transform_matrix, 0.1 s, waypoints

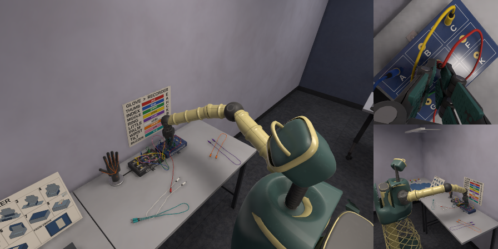R 986 -261 78, 11 -19 -98, -84 -54 1, 11. Base. Camera -9 565 1152, 58 -58 -58, -70 -72 3
matrix: 0.525 -0.844 0.111 0.986 -0.823 -0.536 -0.187 -0.261 0.217 0.007 -0.976 0.078; gripper: 0.011
base: 0.000 0.000 0.000

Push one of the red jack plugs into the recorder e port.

matrix: 0.525 -0.844 0.111 0.987 -0.823 -0.536 -0.186 -0.261 0.217 0.006 -0.976 0.076; gripper: 0.001
